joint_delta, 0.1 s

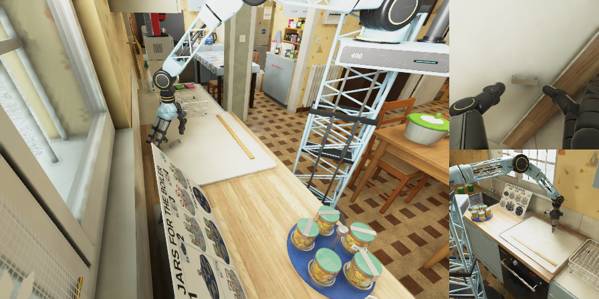R joints 61 78 -5 60 7 42 -54, 437 -748 71, 0 0 -100, 97 -23 0, 75, tips 0 -50 176, 30 123 159, 0 48 178, -30 121 161. Torso joints 874. Camera 1113 -154 589, -75 -34 -57, -43 90 2

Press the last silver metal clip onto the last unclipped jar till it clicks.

R500503500499500498499501t500500500i500502498m500500500r500504496
